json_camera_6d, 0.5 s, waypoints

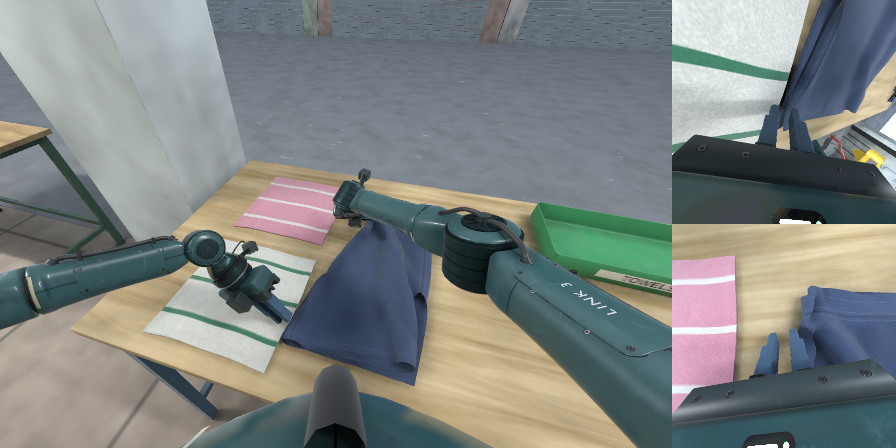R 71 -21 784, 19 18 97, 98 6 -20, 16. L -112 189 551, 57 71 41, 78 -31 -54, 16. Base. Head 0 42. Camera 1343, 0 -74 -67
{"right": {"position": [0.071, -0.021, 0.784], "rotation": [0.090, -0.983, 0.161, 0.978, 0.056, -0.203], "gripper": 0.016}, "left": {"position": [-0.112, 0.189, 0.551], "rotation": [0.251, -0.629, 0.735, 0.783, -0.315, -0.536], "gripper": 0.016}, "base": [0.000, 0.000, 0.000], "head": [-0.001, 0.734]}

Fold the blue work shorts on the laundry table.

{"right": {"position": [0.062, -0.023, 0.786], "rotation": [0.098, -0.983, 0.158, 0.980, 0.068, -0.188], "gripper": 0.016}, "left": {"position": [-0.120, 0.187, 0.553], "rotation": [0.251, -0.630, 0.735, 0.784, -0.313, -0.536], "gripper": 0.016}, "base": [0.000, 0.000, 0.000], "head": [-0.001, 0.735]}
